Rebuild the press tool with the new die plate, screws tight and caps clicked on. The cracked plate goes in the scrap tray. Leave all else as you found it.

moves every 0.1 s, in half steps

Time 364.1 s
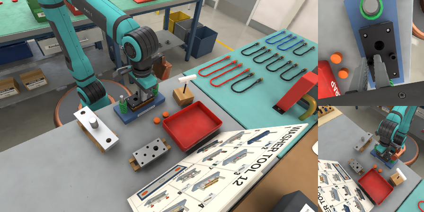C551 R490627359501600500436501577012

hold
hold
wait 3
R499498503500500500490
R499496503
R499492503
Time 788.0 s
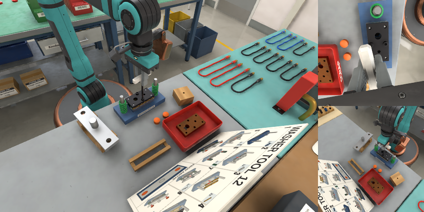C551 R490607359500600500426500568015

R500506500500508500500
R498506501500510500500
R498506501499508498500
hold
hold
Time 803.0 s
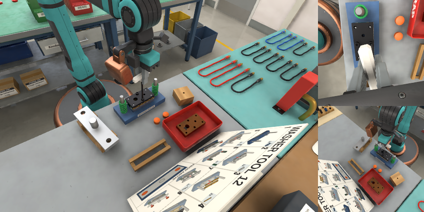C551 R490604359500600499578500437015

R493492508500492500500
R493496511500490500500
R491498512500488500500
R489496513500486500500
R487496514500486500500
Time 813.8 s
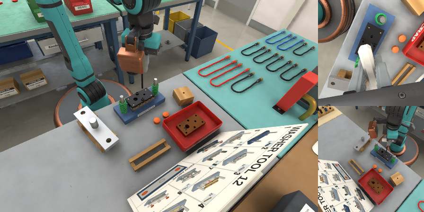C551 R491596364499600499598500482015

R524494502500454500500
R525496504502454499500
R525496504502452499500
R527498503502452499500
R527498503499452498500
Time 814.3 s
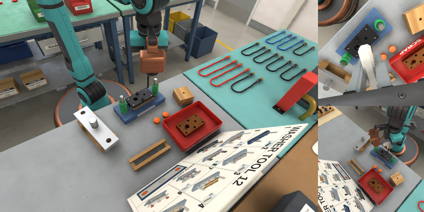C551 R496596365500600500599500516015

R527500503499452498500
R526498506499452498500
R526498506500452500500
R528496505500454500500
R527496503500454500500
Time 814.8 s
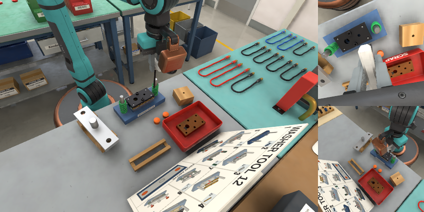C551 R502596366500600499587500549015

R527498503500452500500
R527500503500452500500
R527498503500452500500
R527498503502452499500
R525496504502452499500
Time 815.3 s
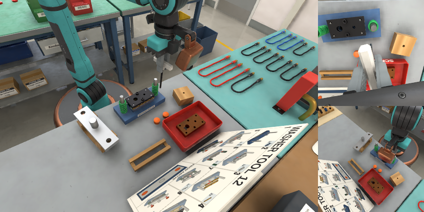C551 R508596366500600500565500576015

R525498504502452499500
R525498504500452500500
R525498504500452500500
R525496504500452500500
R525496504500454500500
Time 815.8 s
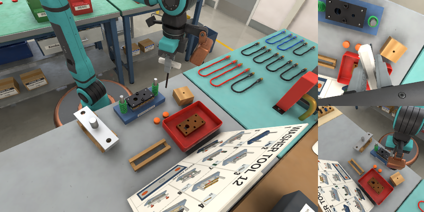C551 R514596367500600500535500594015

R527498503500454500500
R530502508500456500500
R533506513502456499500
R536512519501458497500
R538516522501460497500
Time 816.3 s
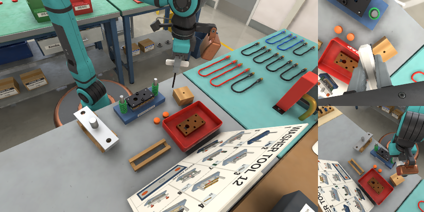C551 R521598369500600500504500600015

R541518523500462500500
R542518525500460500500
R542516525500460500500
R542514525500460500500
R538514522500464500500
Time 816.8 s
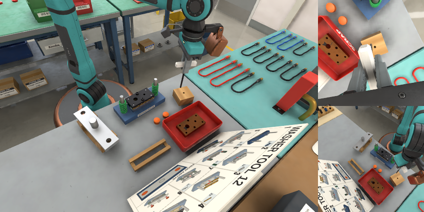C551 R530602374500600500475500597015

R533514518500468500500
R524518514502478499500
R515522510502486499500
R505530504
R499534503499496498500
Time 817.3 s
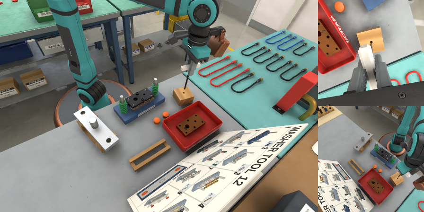C551 R535607376500600500462499593015

R497532502
R497526502
R498516501500500500500
hold
R497500499
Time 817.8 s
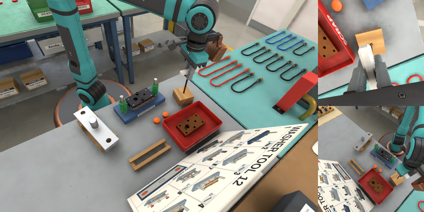C551 R535611376500600500462500592015

hold
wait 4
R496496500
hold
hold
R498498501
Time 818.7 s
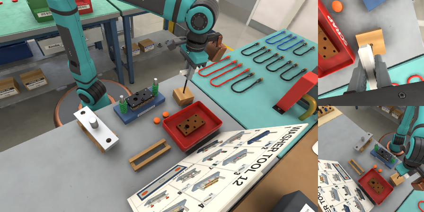C551 R534611376500600500462500592015

R499498503
R499500503
hold
R498502501
R498504501
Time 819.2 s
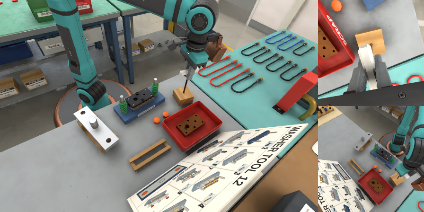C551 R534612376500600500462500592015

R498506501
R498506501
R497504499
R497504499
R496506500
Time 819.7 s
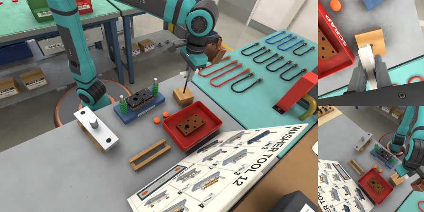C551 R535614376500600500462500592015

R497506502
R497506502
R498506501
R497506499
R497506499
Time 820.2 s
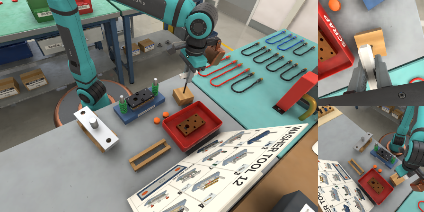C551 R535616376500600500462500592015

R496506500
R497506502
R497506502
R498506501
R498506501
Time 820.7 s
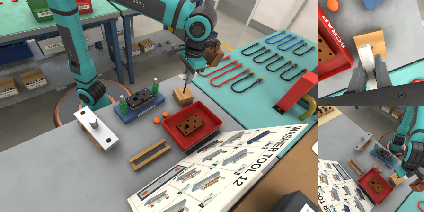C551 R534617376500600500462500592015

R498506501
R498506501
R497506499
R497506499
R497506499
